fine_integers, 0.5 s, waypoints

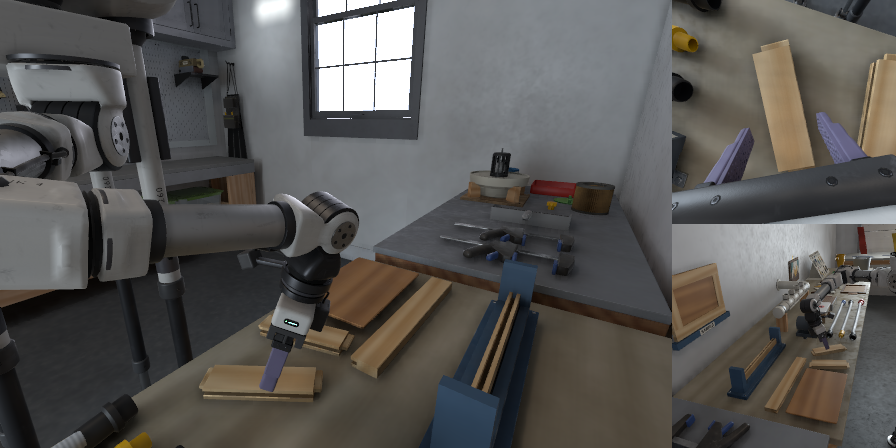R 565 73 854, -28 -19 -94, -55 83 0, 75. Base. Camera 874 -207 1188, -56 78 -30, 81 58 0
56514,7317,85378,8089,-26861,1411,7470,0,0,0

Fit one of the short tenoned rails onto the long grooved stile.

56208,7093,81812,8182,-26812,1439,3470,-3,-20,1
